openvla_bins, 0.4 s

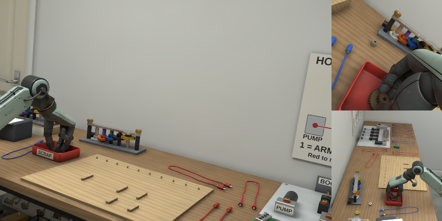R -401 136 1367, -12 98 16, 56 -7 83, 15, tips 19 39 148, 30 74 149, 7 73 150, -13 52 68. Base. Camera 439, 12 -98 -17

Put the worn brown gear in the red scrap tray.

128 128 128 128 128 128 44 128 124 129 128 131 128 128 131 128 128 128 128 128 128 128
